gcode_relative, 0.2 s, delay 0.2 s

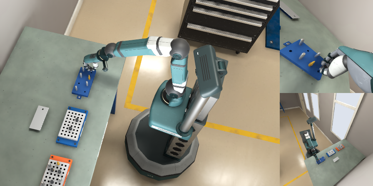R 546 50 932, 0 0 -100, 100 7 0, 8, tips 15 34 124, 24 57 125, 6 58 126. Base. Camera 111 931 2451, 7 -48 -87, -94 -33 10

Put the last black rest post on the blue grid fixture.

G91 G1 X-2.4 Y44.2 Z6.3 A-0.2 B-0.1 C4.9 S0.0
